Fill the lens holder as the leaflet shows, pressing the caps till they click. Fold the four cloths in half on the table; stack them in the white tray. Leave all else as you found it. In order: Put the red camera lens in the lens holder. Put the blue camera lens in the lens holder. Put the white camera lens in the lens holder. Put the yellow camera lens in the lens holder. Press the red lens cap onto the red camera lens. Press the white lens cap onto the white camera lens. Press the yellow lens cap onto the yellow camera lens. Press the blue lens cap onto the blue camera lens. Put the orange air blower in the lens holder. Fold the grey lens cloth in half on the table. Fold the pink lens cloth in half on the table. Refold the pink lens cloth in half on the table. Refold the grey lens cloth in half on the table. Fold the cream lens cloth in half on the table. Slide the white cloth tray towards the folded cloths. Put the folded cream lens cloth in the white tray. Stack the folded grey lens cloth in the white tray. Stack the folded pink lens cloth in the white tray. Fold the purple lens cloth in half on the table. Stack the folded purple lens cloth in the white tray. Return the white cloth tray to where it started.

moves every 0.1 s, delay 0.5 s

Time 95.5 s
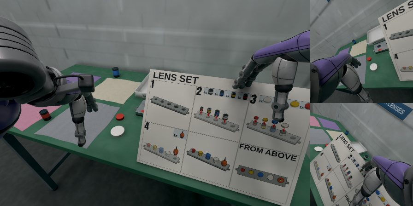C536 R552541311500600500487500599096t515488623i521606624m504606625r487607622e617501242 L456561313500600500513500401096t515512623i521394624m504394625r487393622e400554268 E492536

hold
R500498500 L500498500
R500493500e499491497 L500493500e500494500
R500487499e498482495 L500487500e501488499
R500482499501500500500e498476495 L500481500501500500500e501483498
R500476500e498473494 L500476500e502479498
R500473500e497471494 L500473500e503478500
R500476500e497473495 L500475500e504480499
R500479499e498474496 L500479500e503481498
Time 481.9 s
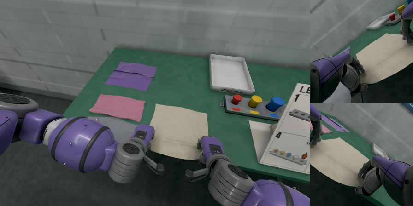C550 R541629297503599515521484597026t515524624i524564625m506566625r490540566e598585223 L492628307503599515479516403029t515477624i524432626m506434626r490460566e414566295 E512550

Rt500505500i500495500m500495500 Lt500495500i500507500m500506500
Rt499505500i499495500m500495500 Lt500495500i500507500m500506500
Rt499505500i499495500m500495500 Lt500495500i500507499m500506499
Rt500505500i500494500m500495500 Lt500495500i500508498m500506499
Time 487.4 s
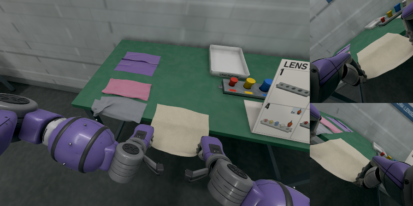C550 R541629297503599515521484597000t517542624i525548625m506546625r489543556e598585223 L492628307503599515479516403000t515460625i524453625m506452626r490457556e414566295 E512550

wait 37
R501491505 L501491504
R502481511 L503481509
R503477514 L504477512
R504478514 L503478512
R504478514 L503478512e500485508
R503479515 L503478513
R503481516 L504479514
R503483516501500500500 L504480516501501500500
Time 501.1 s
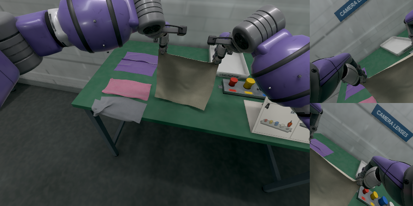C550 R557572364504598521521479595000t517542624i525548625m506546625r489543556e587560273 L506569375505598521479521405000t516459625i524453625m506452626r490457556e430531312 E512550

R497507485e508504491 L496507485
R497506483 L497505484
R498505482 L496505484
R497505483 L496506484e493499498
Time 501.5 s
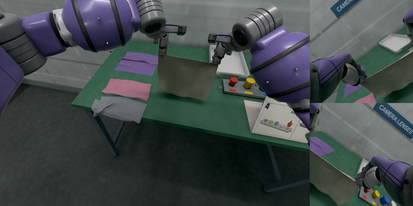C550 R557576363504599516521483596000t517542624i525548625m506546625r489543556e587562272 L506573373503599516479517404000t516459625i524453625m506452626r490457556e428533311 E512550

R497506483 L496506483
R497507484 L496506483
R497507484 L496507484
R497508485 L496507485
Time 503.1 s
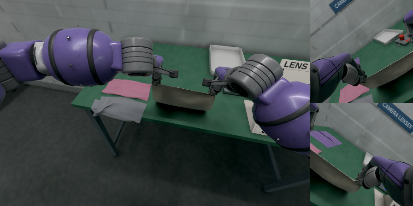C550 R551590336503599516521484596000t517542624i525548625m506546625r489543556e595573254 L499586346504599515479516404000t516459625i524453625m506452626r490457556e416541306 E512550

hold
hold
hold
hold
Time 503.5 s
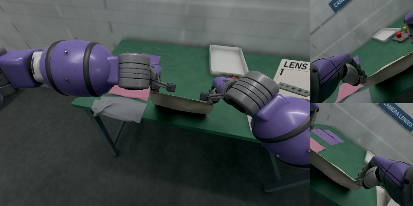C550 R550594331503599515521484596000t517542624i525548625m506546625r489543556e596575251 L498590341504599516479516404000t516459625i524453625m506452626r490457556e415542305 E512550

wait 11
R500506495e504499496 L498507494
R499512489 L497514488
R498514487 L497517485
R498513487 L497516485
R498514487 L496516487
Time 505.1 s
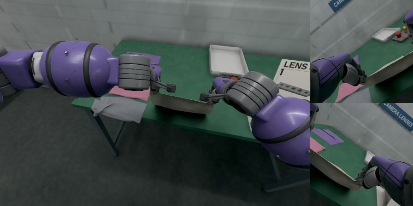C550 R550594331503599515521484596000t517542624i525548625m506546625r489543556e596575251 L498590341504599515479516404000t516459625i524453625m506452626r490457556e415542305 E512550

R497516487 L497517487
R497516487 L497517488
R498515489 L497516489
R499510493 L498510493e500502499
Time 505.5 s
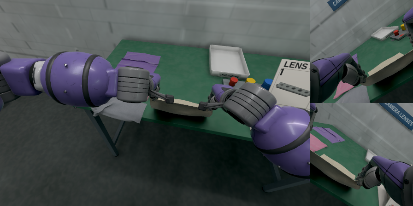C550 R549600326503599515521484596000t517542624i525548625m506546625r489543556e597577247 L497596335504599515479516404000t516459625i524453625m506452626r490457556e414546304 E512550

L499503498
hold
hold
hold
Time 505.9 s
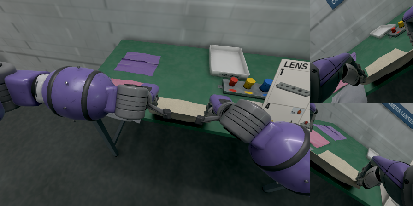C550 R548606321503599515521484596000t517542624i525548625m506546625r489543556e598579242 L496604330504599515479516404000t516459625i524453625m506452626r490457556e413550302 E512550

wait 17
R499500494 L499500494
R498500488 L497501487
R497500484 L496501484
R497500484 L497501484
R497501485 L497502485
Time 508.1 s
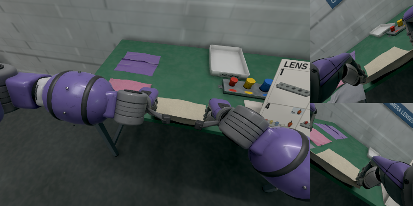C550 R547607320503599515521484596000t517542624i525549625m506546625r489543556e598580241 L496604329504599515479516404000t516459625i524453625m506452626r490457556e413550302 E512550

R498501487 L497501487
R498501492 L497501492
hold
R500500500
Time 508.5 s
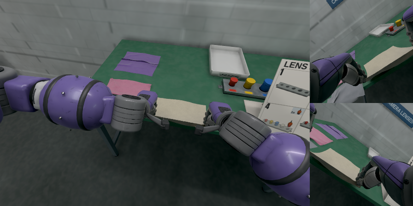C550 R546607315503599515521484596000t517542624i525549625m506546625r489543556e598580238 L495605324504599515479516404000t516459625i524453625m506452626r490457556e412552301 E512550

hold
hold
hold
hold
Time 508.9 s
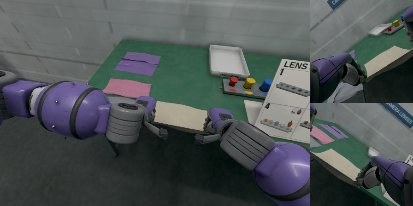C550 R545608310503599515521484596000t517542624i525549625m506546625r489543556e599581236 L494605319504599515479516404000t516459625i524453625m506452626r490457556e412553300 E512550

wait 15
L499500497
L499500495
L498501494
R501501502 L499501496499500500500
R502501507499500500500 L502499506498500501500
R503501513497500501500e500495510 L504497517497500501500e504490506
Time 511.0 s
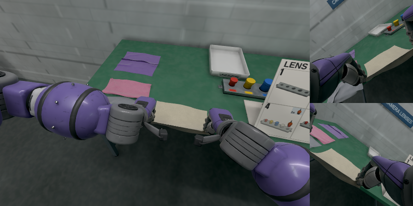C550 R545608310503599515521484596000t517542624i525549625m506546625r489543556e599581236 L494605319504599515479516404000t516459625i524453625m506452626r490457556e412553300 E512550

R504501517497500501500 L505496523497500501500e503488506
R505500518497500501500 L505496523497500500500e503490505
R505500517497500501500 L505496522497500500500
R504500516497500501500 L505496523497500501500
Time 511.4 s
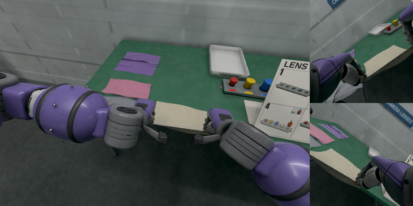C550 R546608311503599515521485597000t517542624i525549625m506546625r489543556e598581236 L494606318503599514479514403000t516459625i524453625m506452626r490457556e412553300 E512550

R504503515497500500500 L505499523497500501500
R504505515496500500500 L505503523497500500500
R504505515496499501500 L506504522497501500500
R504505515497499501500 L506504522496501501500
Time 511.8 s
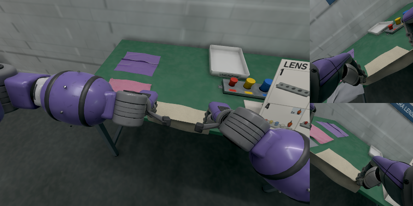C550 R547608318502600510522490597000t517542624i525549625m506546625r489543556e598579242 L496604328502600509479510403000t516459625i524453625m506452626r490457556e414549302 E512550

R504506515497500501500 L505504522496500501500
R504507515496500501500 L505505522496500501500e510496506
R503509515496500501500 L504509520497500501500e510498505
R504511515496500501500 L504513518497500500500e511501504
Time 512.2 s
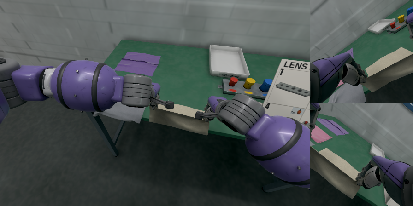C550 R549610324501600504521496598000t517542624i525549625m506546625r489543556e596579246 L498605337501600504479505402000t516459625i524453625m506452626r490457556e417548304 E512550

R504512513497500501500 L504515517497500500500
R503511512497500501500 L504515517496500501500
R503512513496500500500 L504515517496500501500
R503512513496500500500 L504516517497500500500
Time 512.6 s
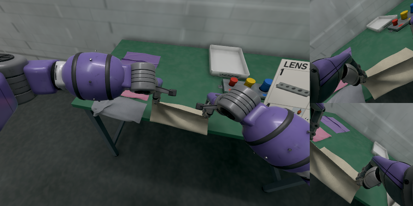C550 R550613331499600499521501598000t517542624i525549625m506546625r489543556e593578250 L500608345499600498479498402000t516459625i524453625m506452626r490457556e421547306 E512550

R502513511497500501500 L503517514497500500500
R502512508498500501500 L502517511
R502512507498500501500 L502518510498500501500
R502513507498500500500 L502518510498500501500
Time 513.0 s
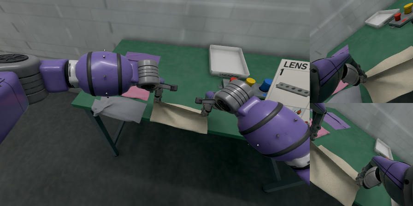C550 R551618336499600493522507597000t517542624i525549625m506546625r489543556e591578254 L502614352498600493479492403000t516459625i524453625m506452626r490457556e426549308 E512550

R502514508498500500500 L502518509498501500500
R502512507 L501517507498500500500
R501507504499500501500 L501510505
R501503501 L500503502
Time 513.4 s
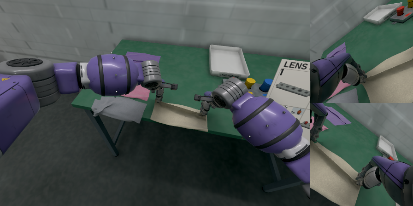C550 R552623340497599489521512597000t517542624i525549625m506546625r489543556e588579257 L503622357497599489479488403000t516459625i524453625m506452626r490457556e432552308 E512550

hold
hold
hold
hold
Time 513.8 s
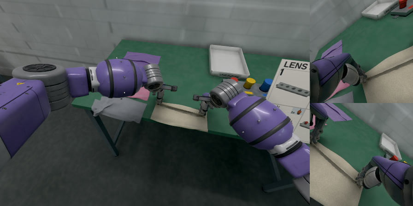C550 R553628343496599486521514597000t517542624i525549625m506546625r489543556e585579259 L504628360497599486479485403000t516459625i524453625m506452626r490457556e436555308 E512550

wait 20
L500501500t506456473
R500501500t503534480i493483491m498486489r501500502 Lt504464480i494514492m498516488r500500502
Rt500512493i498498498m500502496r501499505 Lt501487493i499499499m500500495r500501505
Rt498491500i500512501m500516500r500500507 Lt499507499i500489500m500486499r500500507
R500500501t498486501i498513500m500518501r500498508 L500500501t498513500i499485500m500484500r500502508
R500500502t497483502i498514499m500518502r500498506 L501500502t498516501i499485500m500485501r500502506
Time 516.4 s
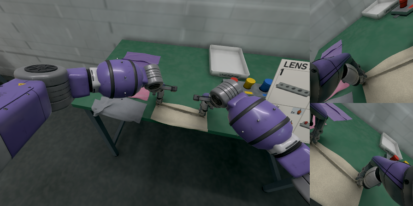C550 R553628343496599486521514597000t517542624i525549625m506546625r489543556e585579259 L504629360497599486479486403000t516459625i524453625m506452626r490457556e436556308 E512550

R501500504t499490501i499508499m500508501 L502500502t499510501i499491500m500493501
R501500507t500497500i500502500m500501500 L501500503t500503500i499497500m500499500
R501500508 L501500504t500499500i500501500
R501500508t500501500 L501500505
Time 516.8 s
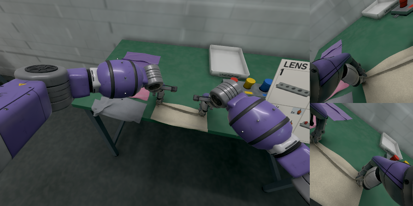C550 R553629343496599486521514597000t517541623i525556626m506554624r490542561e585579259 L503629360497599486479486403000t516459623i525446625m506445624r490458561e436556308 E512550

R502500508 L501500504m500501500
R503500508 L501500504
R502500509 L501499504
R501500509 L501499505
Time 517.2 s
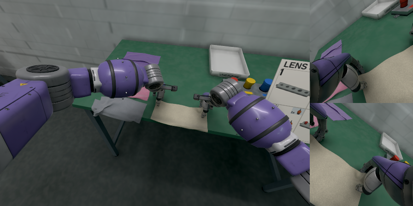C550 R553629345496599486521514597022t515528624i524566625m506566625r490540566e584579260 L504629362497599486479486403022t515472624i523434625m506435625r490460566e437556308 E512550

R501499509 L501500505
R502499508 L501500504
R502495506 L501495503e501494503
R501490505e502493505 L500490502
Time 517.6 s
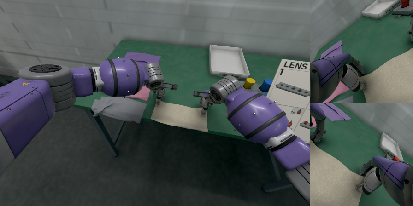C550 R554629349496599486521514597020t515529624i524564625m506565625r490540566e582578263 L504629364497599486479486403020t515471624i524435625m506436625r490460566e438556309 E512550

R501487504 L500488502
R501487504 L500489502
R500489503 L501490502
R501489504 L501489503
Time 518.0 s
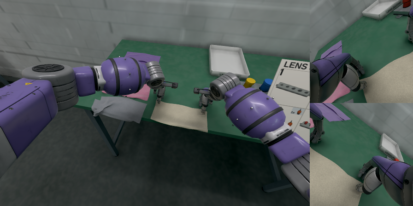C550 R555628352496599486521514597020t515529624i524564625m506565625r490540566e581577265 L505629365497599486479485403020t515471624i524435625m506436625r490460566e440555309 E512550

R501493502 L500493501
R500497501 L500497500
hold
hold
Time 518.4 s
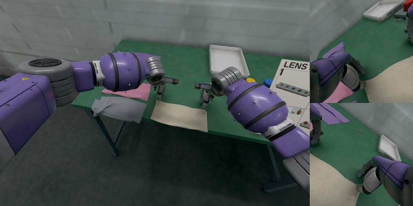C550 R555623354496599486521514597020t515529624i524564625m506565625r490540566e582574267 L505623366497599486479486403020t515471624i524435625m506436625r490460566e439552310 E512550

hold
R505497484501500499500 L488496502501508499500
R510494467503500499500 L476491504502516499500
R512493459504500499500 L469488504502518498500
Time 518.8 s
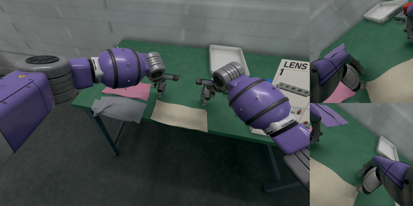C550 R555621354496599486521514597020t515529624i524564625m506565625r490540566e582573268 L505621367497599486479486403020t515471624i524435625m506436625r490460566e439551310 E512550

R510492459503500499500 L470488503502518498500
R511493460503500499500 L470490504502518498500
R511493461503500500500e527495466 L471491504502518498500
R511493460502500500500 L470490504502518498500
R511492460502500500500 L470489504502518498500
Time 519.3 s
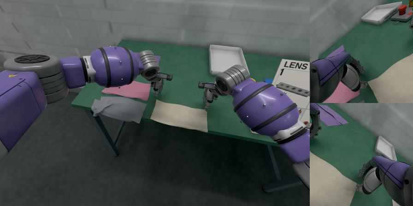C550 R558619345498599490522511597020t515529624i524564625m506565625r490540566e590576258 L499619368496599488464488407020t515471624i524435625m506436625r490460566e429549309 E512550

R511492461503500499500 L470489504502518498500
R511491462503500499500 L471490503502518498500
R512491461503500499500 L471490504502519498500
R511491460503500500500 L471491504502519499500e492498496
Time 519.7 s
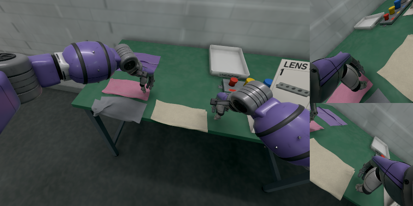C550 R563616329499600495522505598020t515529624i524564625m506565625r490540566e602574243 L486614369496600493441492420020t515471624i524435625m506436625r490460566e417546305 E512550

R511492461503500500500 L470491504502519499500e495498498
R510493463502500499500 L471490505502518498500
R505496477 L483495503501511499500
R502499492500500500500 L494498501
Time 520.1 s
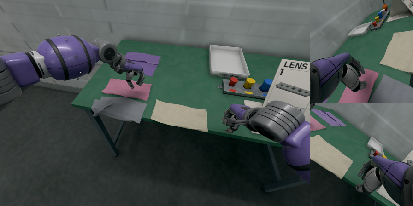C550 R568612312500600501522499598020t515529624i524564625m506565625r490540566e611568226 L473610371498600497421497438020t515471624i524435625m506436625r490460566e410546301 E512550

hold
hold
B500500499
B506501493
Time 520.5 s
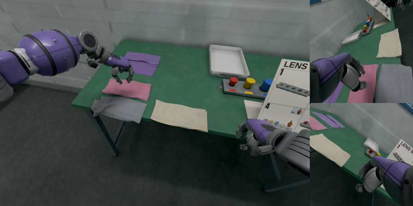C550 R572608296501600505522495598020t515529624i524564625m506565625r490540566e617556214 L461605373501600500408500461020t515471624i524435625m506436625r490460566e409546300 E512550

B516502481
B528502467
L501503504 B539503454
B548504444
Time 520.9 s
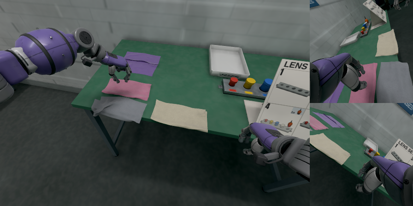C550 R572608295501600505522495598020t515529624i524564625m506565625r490540566e617556213 L460605373500600500407500462020t515471624i524435625m506436625r490460566e409545300 E512550

B555504435
B560503428
B563503425
B564503424
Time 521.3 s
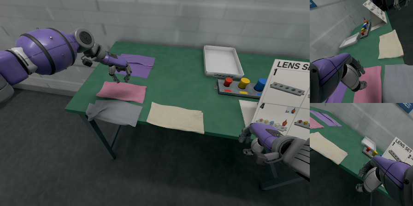C550 R572608296501600505522495597020t515529624i524564625m506565625r490540566e618556214 L461605374500600500408500462020t515471624i524435625m506436625r490460566e411545305 E512550

B562503427
B558503431
B551503438
B543503447
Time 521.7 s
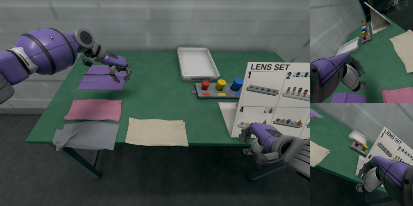C550 R572608295501600505522495598020t515529624i524564625m506565625r490540566e618556213 L461605374500600500407500462020t515471624i524435625m506436625r490460566e409545301 E512550

B534503458
B524502472
B512501485
hold
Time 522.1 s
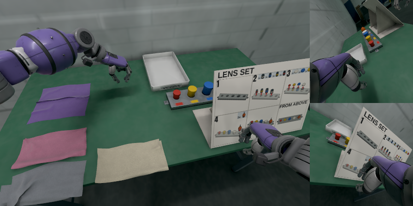C550 R572608295501600505522495598020t515529624i524564625m506565625r490540566e618555212 L461606373500600499408500462020t515471624i524435625m506436625r490460566e409545300 E512550

hold
hold
hold
hold
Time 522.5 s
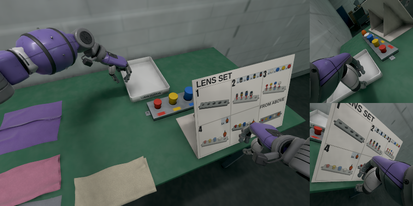C551 R572608295501600504522496598020t515529624i524564625m506565625r490540566e617555212 L460606373500600499408499462020t515471624i524435625m506436625r490460566e409545299 E512550

hold
hold
hold
Lt500505501i500493502m500497501r500500502
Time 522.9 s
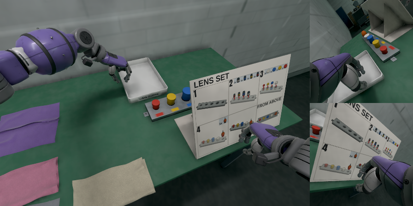C550 R572608295501600505522495598020t515529624i524564625m506565625r490540566e618556213 L461605373500600500408500462020t515471624i524435625m506436625r490460566e409545300 E512550

Lt500518503i500480503m500485503r500502515
Lt500532501i498467501m499473503r498490540
Lt501535498i497467497m498470501r497451553
Lt501525496i497478496m498473498r496434539
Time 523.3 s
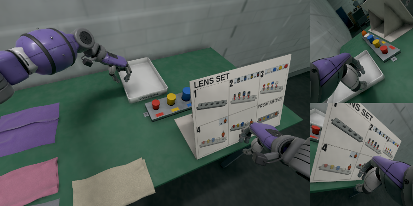C550 R572608295501600505522495598020t515529624i524564625m506565625r490540566e618556213 L461605373500600500408500462020t515471624i524435625m506436625r490460566e409545300 E512550

Lm498482497r499445515
Lr501476500
Lr501491498
hold
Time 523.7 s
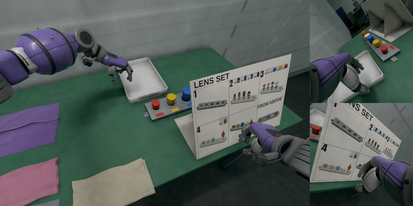C550 R572608295501600505522495598020t515529624i524564625m506565625r490540566e618556213 L461605373500600500408500462086t515504625i522400626m505407628r487436617e409545300 E512550

L500504500t500490502i500505501m500505500r500504499
L501511501t500484502i500511501m500511500r500511500
L502517501t499484501i500512501m500511500r500512500
L502520501t499488500m500511500r500513500
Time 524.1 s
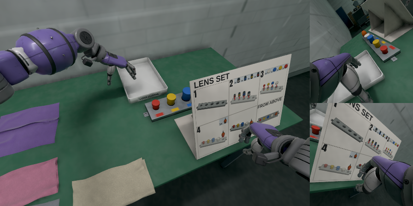C550 R572608295501600505522495598020t515529624i524564625m506565625r490540566e618556213 L461605373500600500408500462096t515512623i521395624m504394626r487396622e409545300 E512550

L502520501t500490500i500508499m500512500r500512500
L502520501t500488500i500510500m500512500r500512500
L502519501t500487500i500510500m500512500r500512500
L502519500t500489500i500511500m500512500r500512500
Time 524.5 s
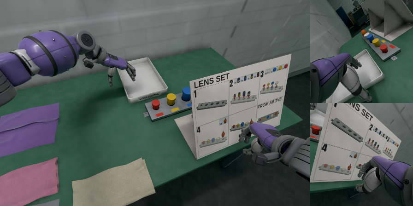C550 R572608295501600505522495598020t515529624i524564625m506565625r490540566e618556213 L461611374500600500408500462076t515496625i521407626m504404625r488405621e410548301 E512550

L502519501t500491500i500511500m500512500r500512500
L501520501501501500500t500491500i500512500m500513500r500512500
L501517501t500496500i500512500m500511500r500505500
L501509500t501491498i500507499m500504499r500504500
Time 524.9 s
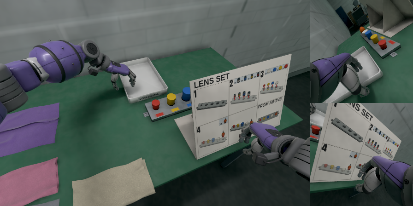C550 R572608295501600505522495598020t515529624i524564625m506565625r490540566e618556213 L462618374500600500408500462053t515484625i521416626m504417626r488419621e414552301 E512550

Lt500499500i500503500m500502500
Lt501493498i500505499m500503499r500502500
Lt502481494i500513497m501508498
Lt500498500i500502500m500501500
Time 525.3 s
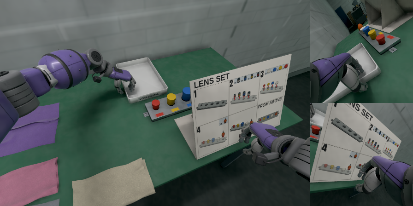C550 R572608295501600505522495598020t515529624i524564625m506565625r490540566e617556213 L462626374500600500407500463028t515474625i521430626m504432626r488433622e417556302 E512550

Lt499506502i500497501
Lt498512503i500495501m500498501
Lt499506501i500503500m500504500r500505500
Lt500501500
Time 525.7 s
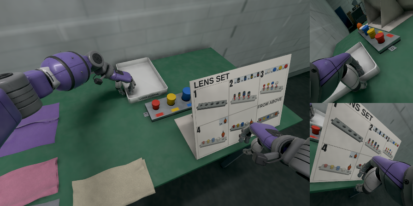C550 R572608295501600505522495598020t515529624i524564625m506565625r490540566e618556213 L463627374500600501407500463007t516462622i521442624m504438624r488434622e418556302 E512550

Lm500505500r500505500
Li500504500m500504500r500505500
Lm500504500r500505500
Li500504500m500505500r500505500
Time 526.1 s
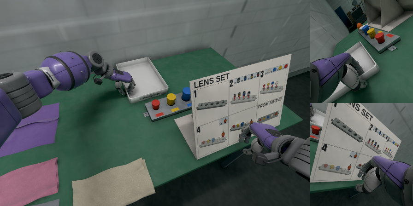C550 R572608295501600505522495598020t515529624i524564625m506565625r490540566e617556213 L463627374500600501407500463019t515471624i521438625m504437625r488435622e418556302 E512550

Li500504500m500504500r500505500
Li500504500m500500501r500505500
L499500500t500499500i501500500m500501500r500505500
Lt501491498i500503498m500502498r500502499
